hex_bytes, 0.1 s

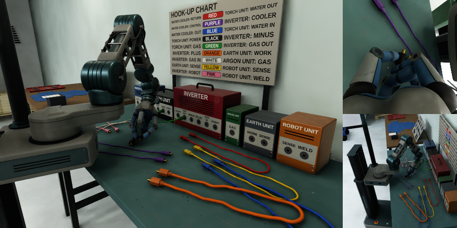R -137 353 886, -12 72 -68, -98 0 18, 18, tips 0 -16 155, -14 0 124, 0 21 159, 24 0 96. Base. Camera 391, -1 28 96, 100 2 0

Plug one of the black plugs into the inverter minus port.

8248207BD7577FC8B8FAE800800800800800800800800800800800800800800800
